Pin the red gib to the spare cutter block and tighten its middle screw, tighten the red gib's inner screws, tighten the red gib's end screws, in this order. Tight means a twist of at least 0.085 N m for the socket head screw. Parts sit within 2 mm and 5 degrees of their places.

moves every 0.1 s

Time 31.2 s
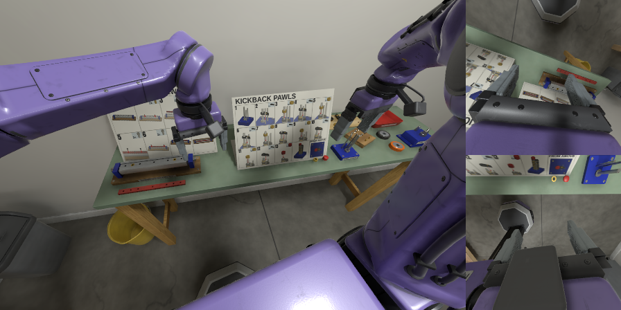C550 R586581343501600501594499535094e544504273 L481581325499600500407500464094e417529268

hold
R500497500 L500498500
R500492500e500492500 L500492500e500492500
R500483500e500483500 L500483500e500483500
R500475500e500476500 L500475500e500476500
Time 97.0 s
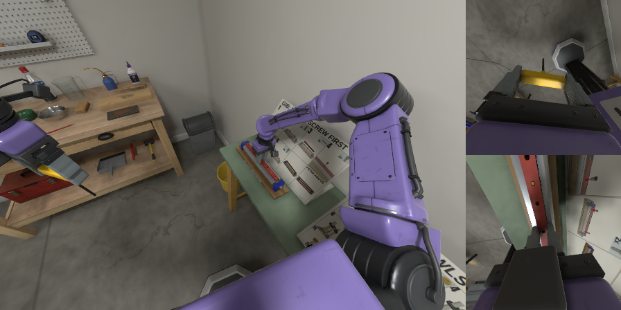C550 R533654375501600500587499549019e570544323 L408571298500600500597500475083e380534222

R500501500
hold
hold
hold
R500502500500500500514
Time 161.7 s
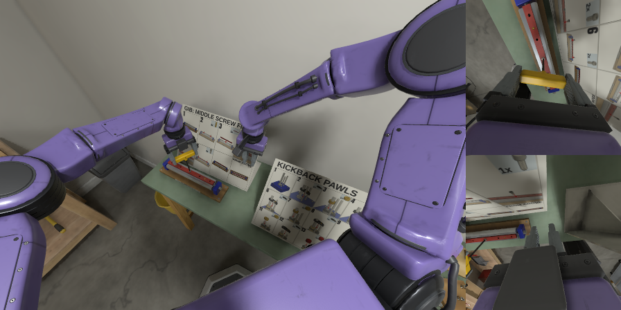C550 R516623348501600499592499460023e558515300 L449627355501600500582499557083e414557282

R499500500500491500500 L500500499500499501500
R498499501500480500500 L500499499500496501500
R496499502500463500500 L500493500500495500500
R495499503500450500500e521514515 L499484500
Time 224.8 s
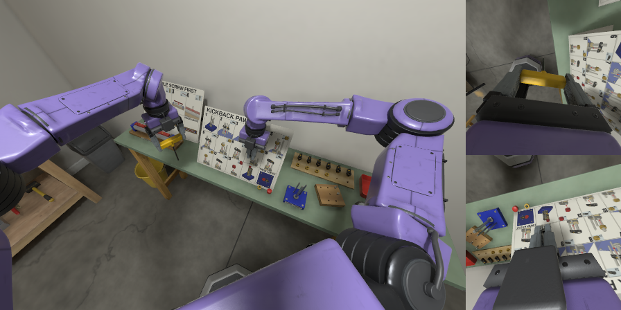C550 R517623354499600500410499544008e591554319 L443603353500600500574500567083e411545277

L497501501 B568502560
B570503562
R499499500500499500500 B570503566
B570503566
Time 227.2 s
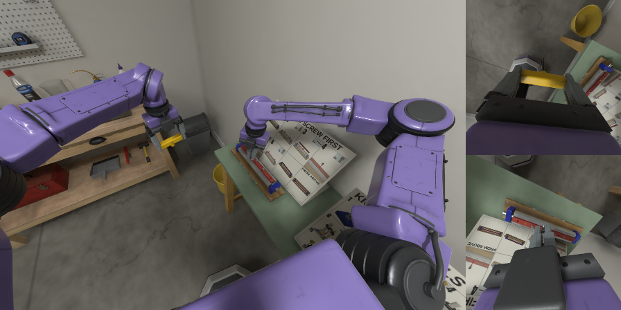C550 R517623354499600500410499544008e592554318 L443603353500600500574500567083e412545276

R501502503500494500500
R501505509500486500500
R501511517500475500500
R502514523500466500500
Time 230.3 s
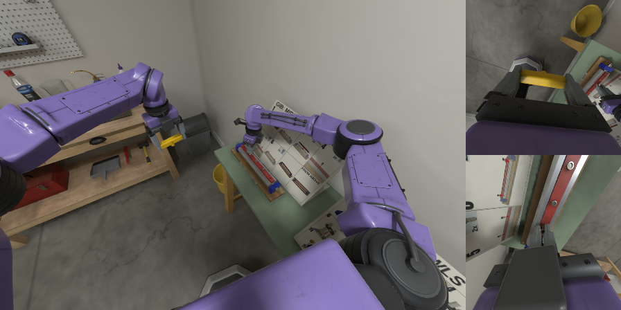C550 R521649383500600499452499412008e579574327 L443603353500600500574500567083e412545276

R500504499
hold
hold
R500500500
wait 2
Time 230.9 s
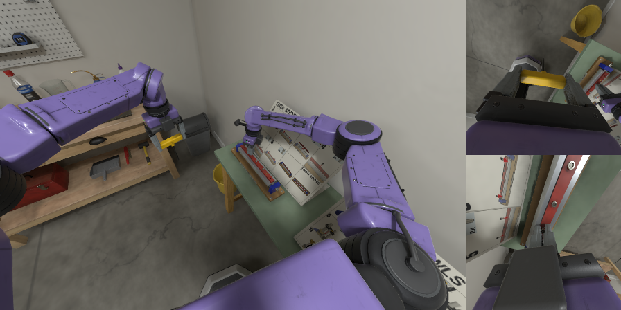C550 R521650383500600499452499412008e579574327 L443603353500600500574500567083e412545276

R500502500
R500503500
R500505500
R499504500
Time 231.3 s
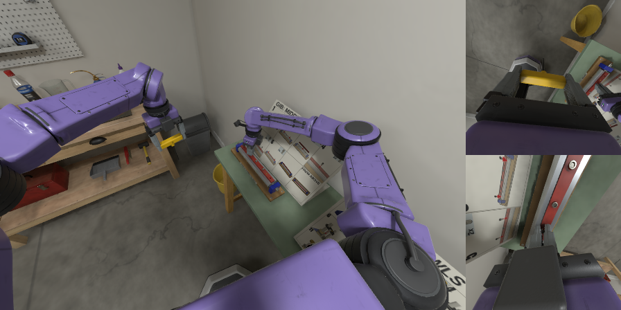C550 R521651383500600499452499412008e579575327 L443603353500600500574500567083e412545276

R499503500
R499502500500504500500
R499503500500525500500e498500501
R499503500500548500500
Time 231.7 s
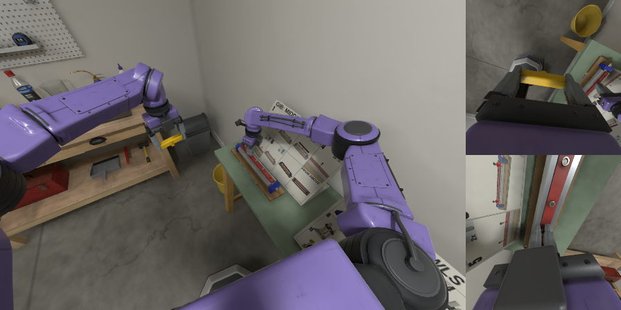C550 R521651383500600499437499422008e579575328 L443603353500600500574500567083e412545277

R500503500500564500500
R500503500500568500500e496493502
R500503500500569500500
R500503500500570500500
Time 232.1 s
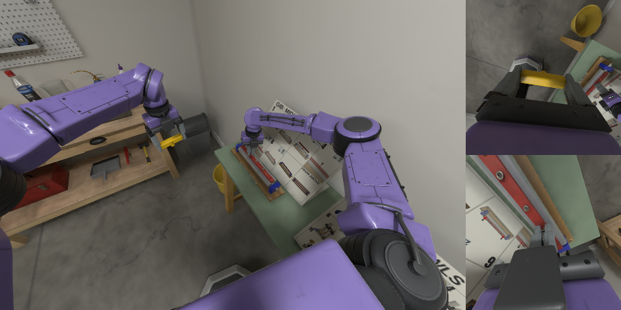C550 R520651383499600500400499498008e578572328 L443603353500600500574500567083e412545277

R500503500500570500500e496492501
R501503500499570500500
R501503500499570500500
R501503500500570500500e494490501
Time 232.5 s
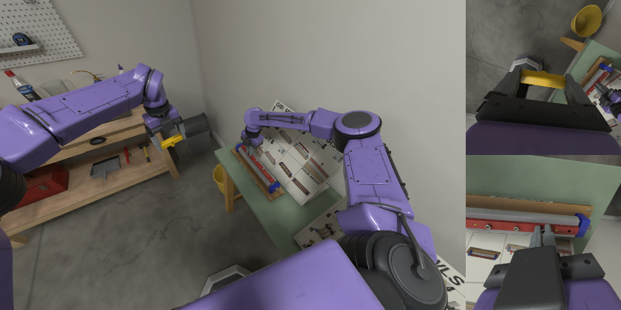C550 R520652384499600501436499577008e576568328 L443603353500600500574500567083e412545277

R501503500500570499500
R501503500499569500500
R501503500499569500500e492490501
R501503499500570500500
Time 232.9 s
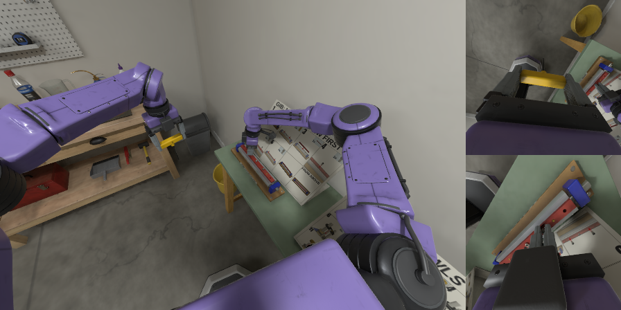C550 R520651385499600501508499600008e574563328 L443603353500600500574500567083e412545277

R501503499500570499500e492489500
R501503499499570500500
R501503499499570500500
R501503498499570500500e488488500
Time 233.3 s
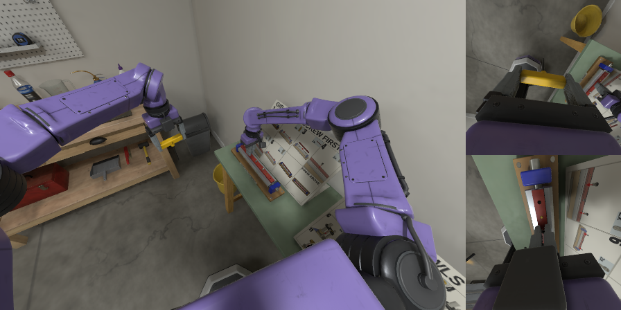C550 R521652385501600501589499546008e570558328 L443603353500600500574500567083e412545276

R501503498499569500500
R501503498499569500500e487488499
R501503498500570500500
R501503498500570500500e484488499
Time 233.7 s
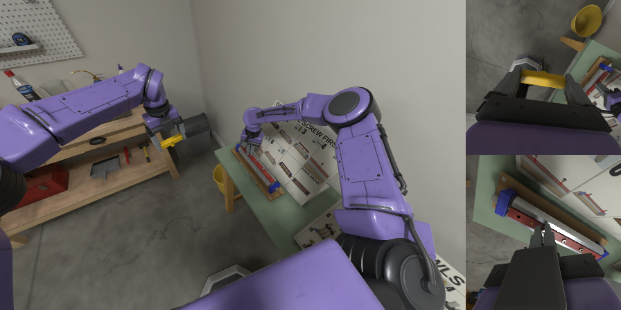C550 R521652385501600501592500460008e565553328 L443603353500600500574500567083e412545276

R500503498499570500500
R500503498499570500500e482489498
R500502498499570500500
R499502499500569500500
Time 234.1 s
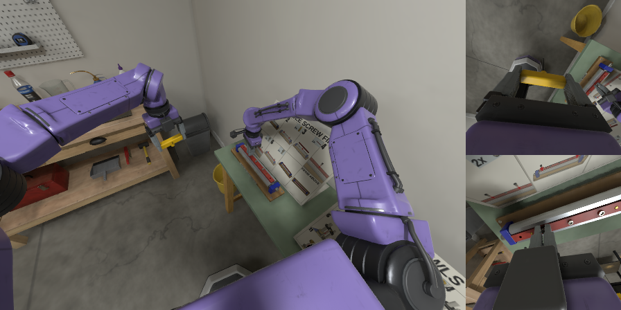C550 R521652384500600499526499403008e558549327 L443603353500600500574500567083e412545276

R499503499500569500500e478491496
R499503499500566500500e473491495
R499503499500545500500
R499503500500522500500
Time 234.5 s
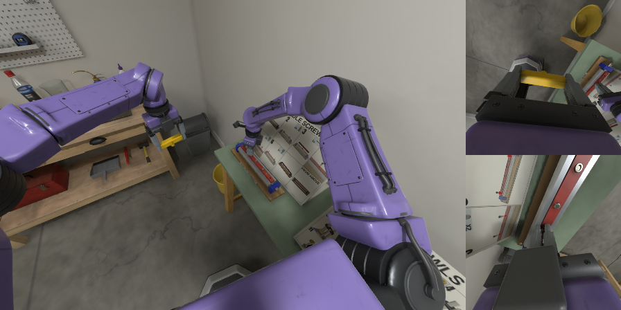C550 R521652383500600500457500410008e550545325 L443603353500600500574500567083e412545277

hold
hold
hold
R499503500499500500515
R499503500499500500510
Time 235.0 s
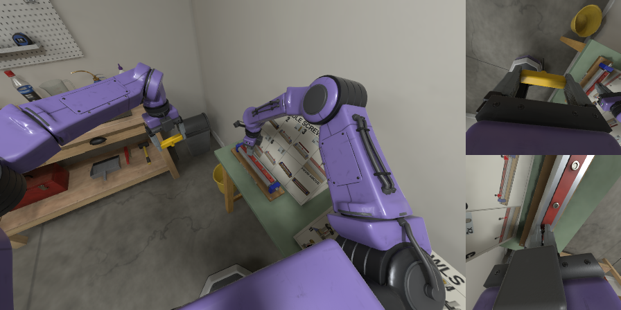C550 R521652383500600499455499411016e549545325 L443603353500600500574500567083e412545277

hold
hold
R500499499501487500500
R500498499501463500500
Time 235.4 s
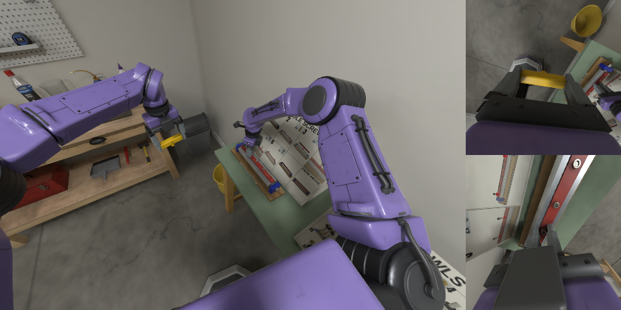C550 R521652383500600499458499409018e549545325 L443603353500600500574500567083e412545276

R500498500500442500500
R501499500500433500500e523508504
R501499501500431500500
R500500500500431500500
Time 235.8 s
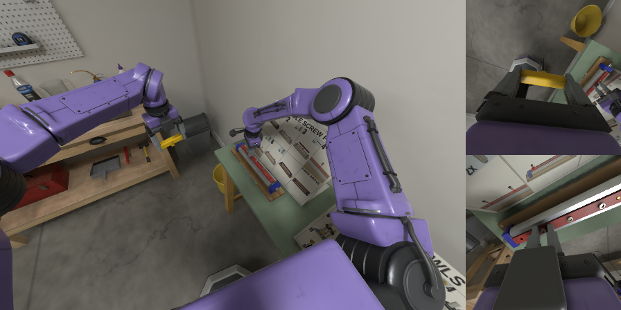C550 R521652384501600500536499407018e556547326 L443603353500600500574500567083e412545276

R500500500500431500500e521513504
R500500499499432500500
R500500499500432500500
R500500500500431500500e517515502
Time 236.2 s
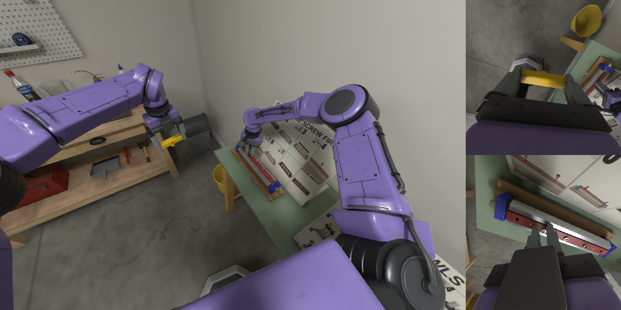C550 R521652384501600500591499459018e563552328 L443603353500600500574500567083e412545276

R500500500500431500500
R501500500500431500500
R500500500500431500500e514515501
R500500499500431500500
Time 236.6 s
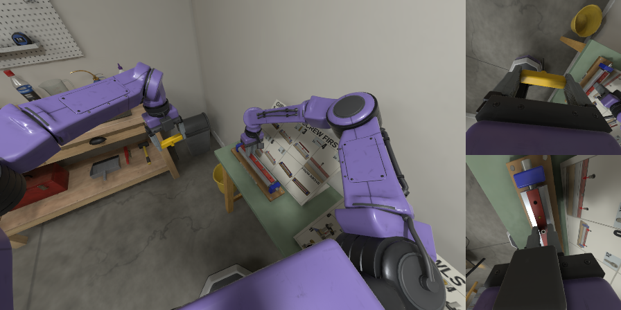C550 R521652385500600501583499555018e569557328 L443603353500600500574500567083e412545276

R500500500500432500500
R500500500500432500500e509514501
R500501500500431500500
R500500499500431500500
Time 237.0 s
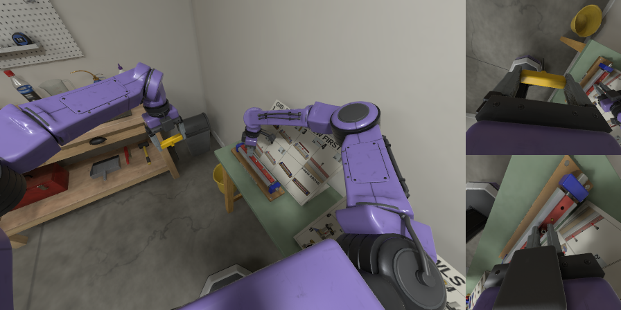C550 R520652384500600501509499600018e573563328 L443603353500600500574500567083e412545276

R500500499500431500500e507512500
R500500499500431500500
R500500500500431500500e507513499
R500500500500431500500
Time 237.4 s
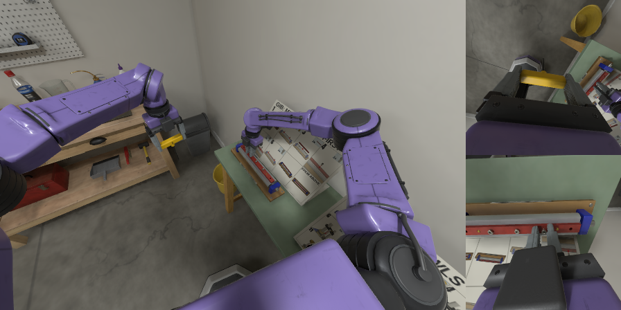C550 R520652383500600500428500569018e575567328 L443603353500600500574500567083e412545276

R500500500500431500500
R500500500500431500500e505511499
R500500500500431501500
R500500500500432501500
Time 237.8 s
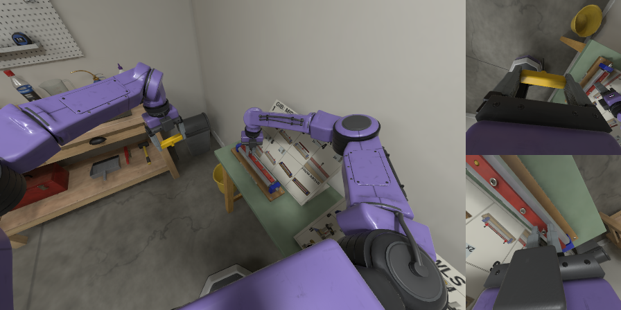C550 R520652383500600499400500498018e577571328 L443603353500600500574500567083e412545276

R500499500500432501500e505510499
R500500500500431500500
R500500500500444500500
R500500500500468500500
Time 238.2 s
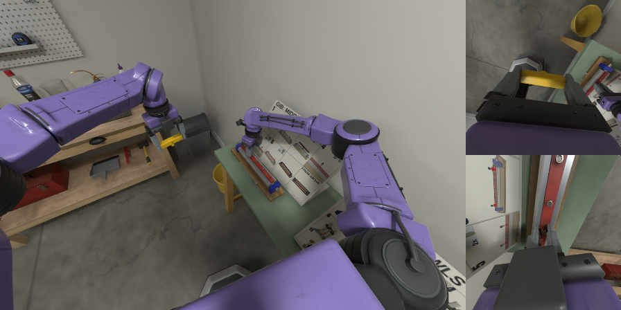C550 R521652383500600499444499417018e578574328 L443603353500600500574500567083e412545276

hold
hold
hold
R500500500500500500482
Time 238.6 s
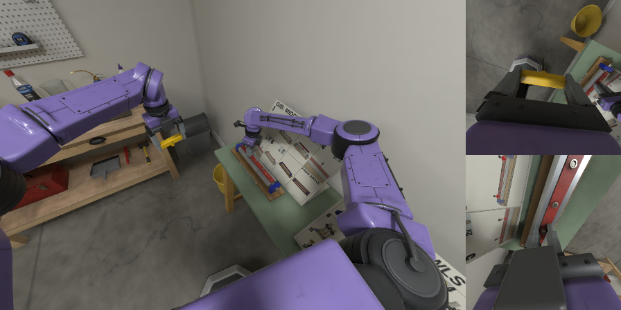C550 R521652383500600499452499412018e578574328 L443603353500600500574500567083e412545276

hold
hold
hold
R500500500500504500500
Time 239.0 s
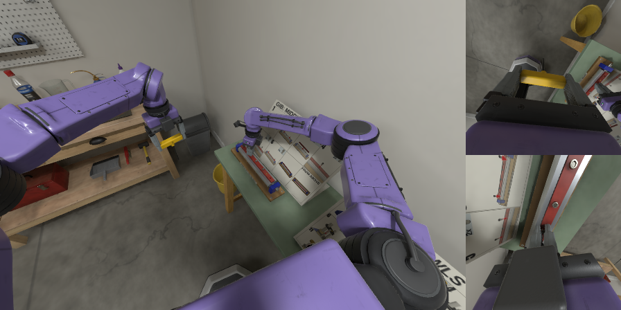C550 R521652383500600499452499412008e578574328 L443603353500600500574500567083e412545276

R500500500500525500500e500498500
R500500500501549500500
R500500500501564500500e498493501
R500500499500568500500
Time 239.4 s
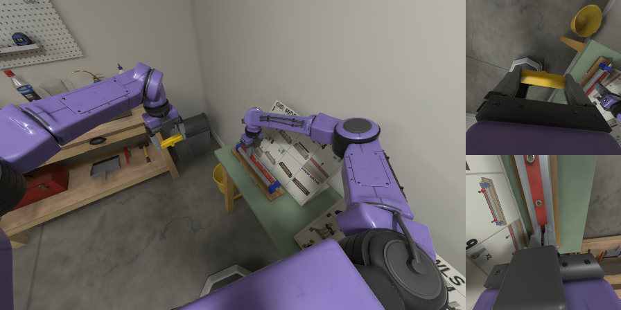C550 R521652383499600500410499456008e578573328 L443603353500600500574500567083e412545276

R500500499500569500500
R500500499500569500500e495491502
R500500499500569500500
R500500499500569500500
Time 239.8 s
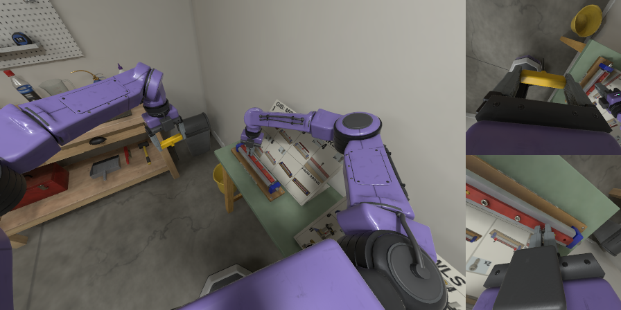C550 R520652383499600501409499542008e577569328 L443603353500600500574500567083e412545276

R500500499500569500500e495491501
R500500500499569500500
R500500499499569500500
R500500499500569500500e492488501
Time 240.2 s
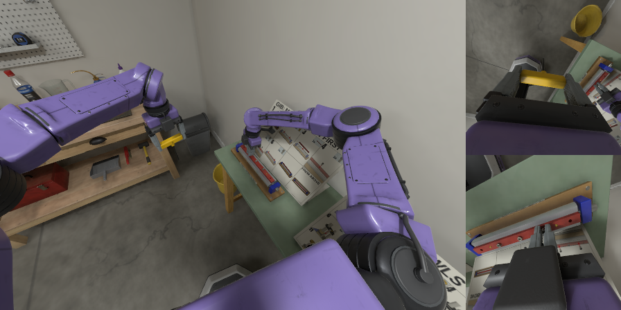C550 R520652384499600501476499597008e574565328 L443603353500600500574500567083e412545276

R501500499500569500500
R501500499500568500500
R501500499499568500500e491489500
R501500499499569500500
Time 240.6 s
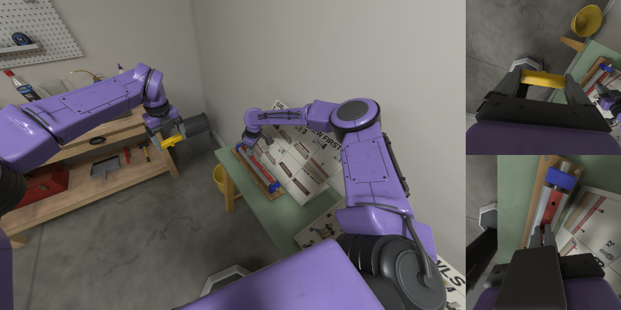C550 R520652385500600501560499580008e572560328 L443603353500600500574500567083e412545276

R501500499499569500500
R501500499500569499500e488488500
R500500499500569499500
R500500499500569500500
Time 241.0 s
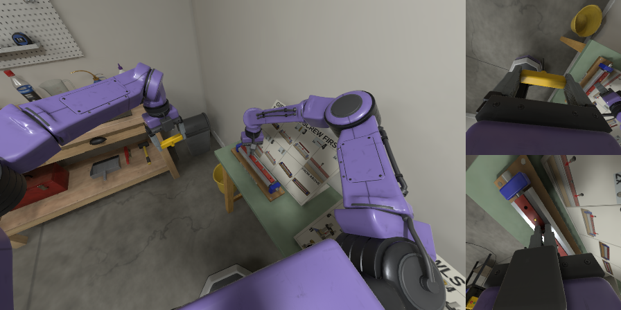C550 R521652385501600500600499502008e567555328 L443603353500600500574500567083e412545276

R500500499500569500500
R500500499500569500500e483487498
R500500499500569500500
R500500499500568500500
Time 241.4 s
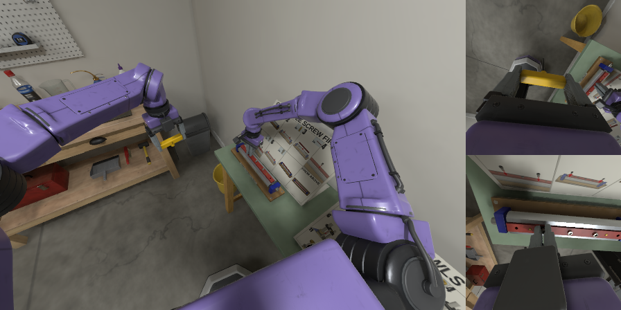C550 R521652384501600500564499423008e561550327 L443603353500600500574500567083e412545276

R500500499500568500500e480489497
R500500499500569500500
R500500499500569500500
R500500499500565500500
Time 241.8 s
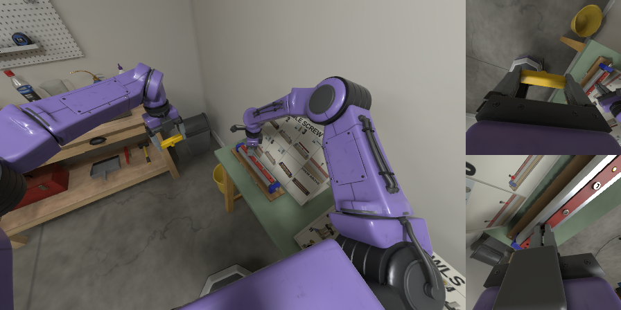C550 R521652383500600499481499402008e553546326 L443603353500600500574500567083e412545276

R500500500500544499500
hold
hold
R500500500500500500500
hold
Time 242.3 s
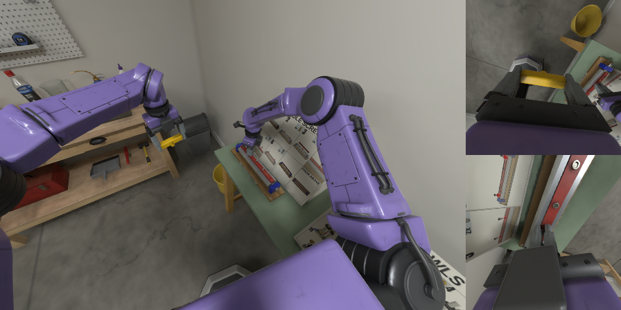C550 R521652383500600499455499411008e548545325 L443603353500600500574500567083e412545276

R500500500500500500515
R500500500500500500510
hold
hold
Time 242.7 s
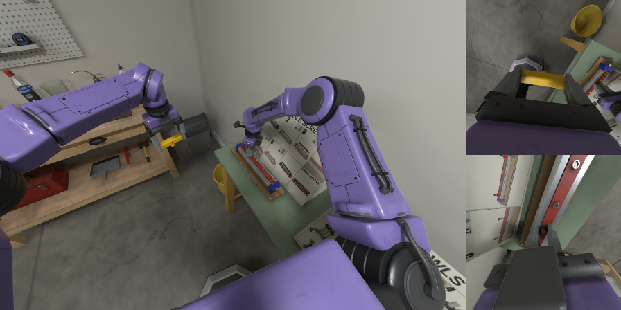C550 R521652383500600499455499411018e548545325 L443603353500600500574500567083e412545276

R500499499500496500500
R500499499500475500500
R500500500500452500500
R500500500500436501500e523509505
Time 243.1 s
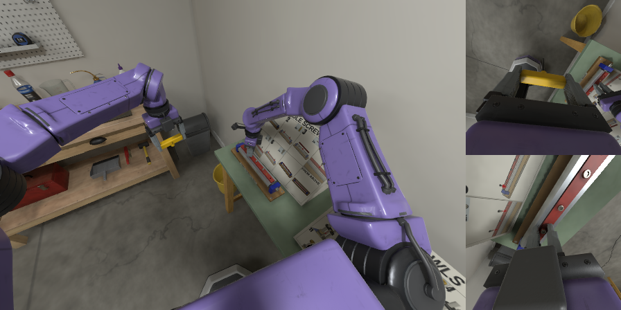C550 R521652383501600499481499402018e550545325 L443603353500600500574500567083e412545276

R500500500500432501500
R500500500500431500500
R500501500500431500500e521513504
R500500500500431500500
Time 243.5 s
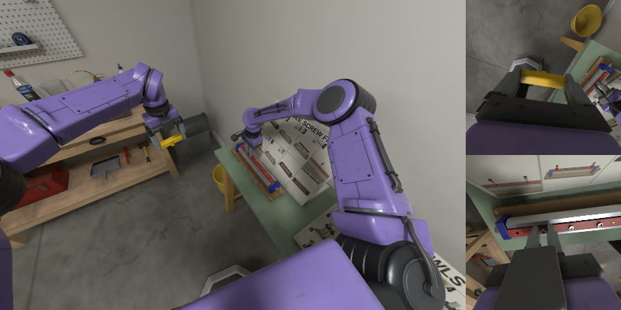C550 R521652384501600500565499424018e558549327 L443603353500600500574500567083e412545276

R500500500500432500500
R500500499500431500500e518514503
R500500499500431500500
R501500500500431500500
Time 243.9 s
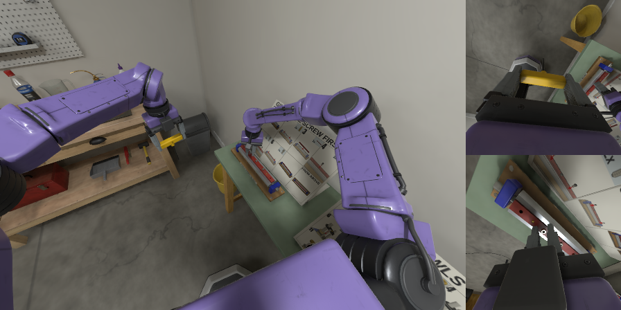C550 R521652384501600500600499503018e566554328 L443603353500600500574500567083e412545276

R500500500500432500500e514516502
R500500500500432500500
R500500500500431500500
R500500500500431500500e510514501
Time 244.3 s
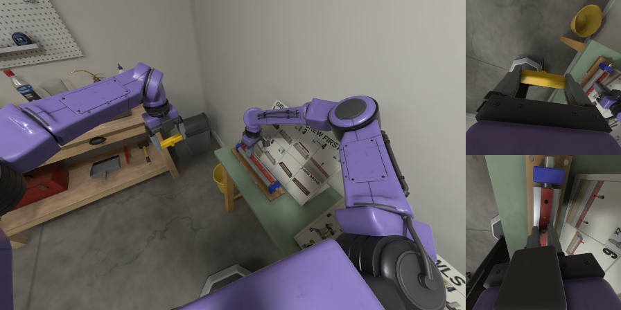C550 R520652385500600501561499579018e571559328 L443603353500600500574500567083e412545276

R500500499500431500500
R500500499500431500500
R500500499500431500500e508513500
R500499500500431500500
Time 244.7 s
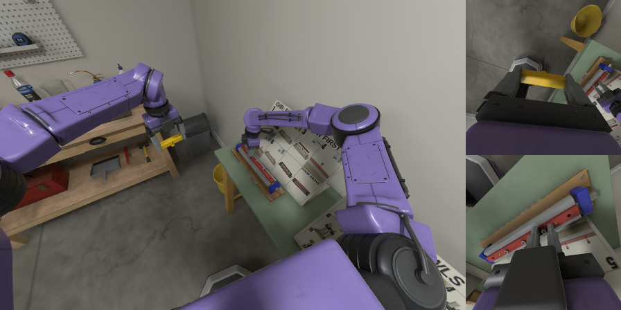C550 R520652384500600501487499599018e574564328 L443603353500600500574500567083e412545276

R500500500500432500500
R500500500500432500500e505512500
R500500500500431500500
R500500500500431500500
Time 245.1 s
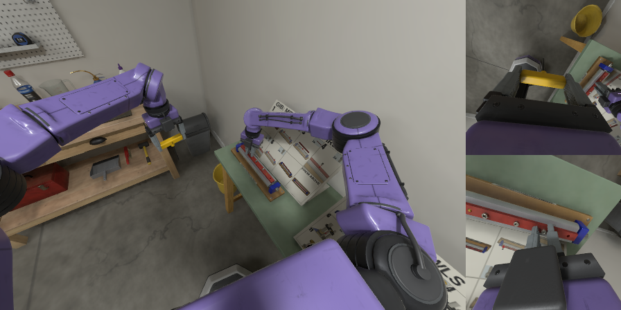C550 R520652383500600500415500552018e576569328 L443603353500600500574500567083e412545276

R500499500500431501500e506512499
R500499500500431501500
R500500500500431500500
R500500499500431500500
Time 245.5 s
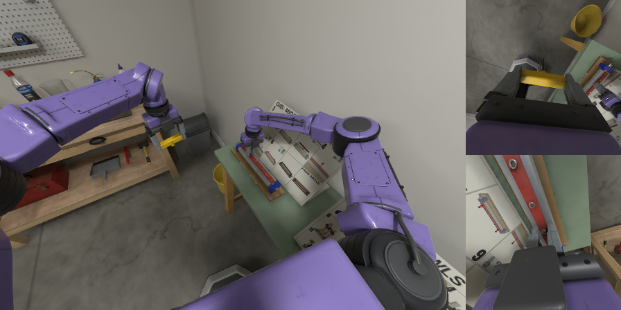C550 R521652383500600499410499456018e578572328 L443603353500600500574500567083e412545276

R500500499500435500500e504510499 Le500500501
R500500499500456500500
R500501500500480500500
R500500500
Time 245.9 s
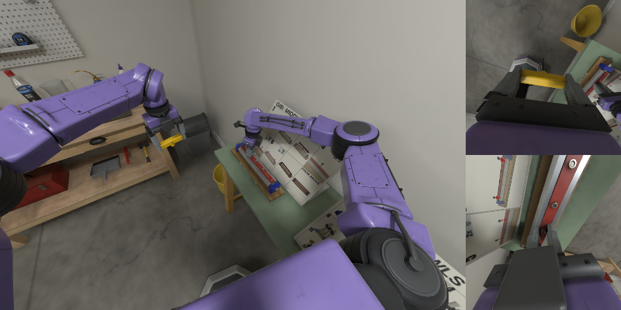C550 R521652383500600499452499412018e579575328 L443603353500600500574500567083e412545276

hold
hold
hold
R500500500500500501482
hold
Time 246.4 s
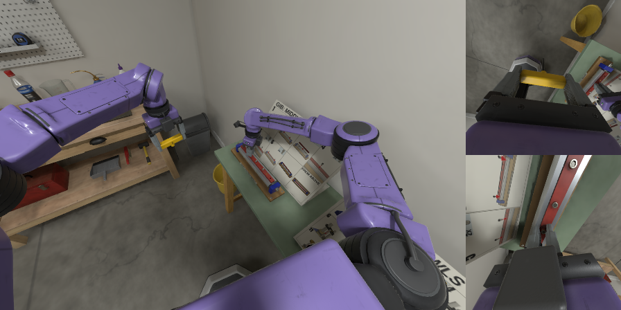C550 R521652383500600499452499412009e579575328 L443603353500600500574500567083e412545276

hold
hold
R500500499500504500500
R500500499500525500500
R500500499500548499500
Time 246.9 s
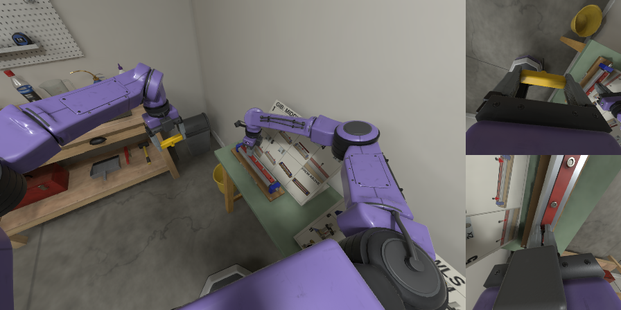C550 R521652383499600499444499417008e579574327 L443603353500600500574500567083e412545276

R500500500500563499500e496492501
R500500500500568500500
R500500500500569500500
R500500500500569500500e496491501
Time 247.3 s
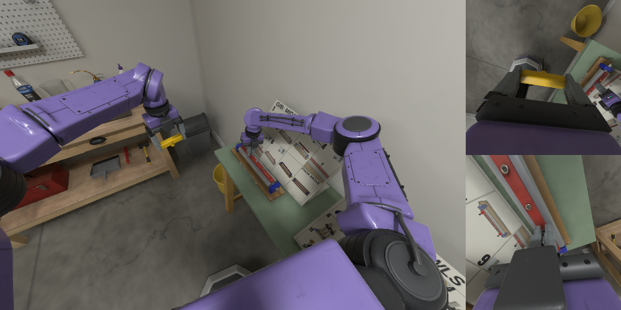C550 R520652383499600500401499487008e577571328 L443603353500600500574500567083e412545276

R500500499500569500500
R501500499500569500500
R501501500500569500500e495491501
R501501500499569499500
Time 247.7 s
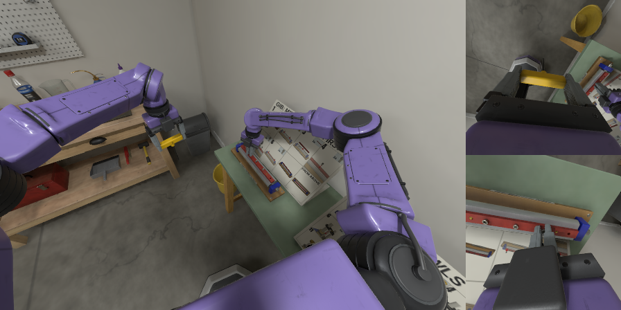C550 R520652384499600501428499569008e576567328 L443603353500600500574500567083e412545276

R500501500499569499500
R500501499500569499500e491488501
R500501499500569500500
R500501499500569500500
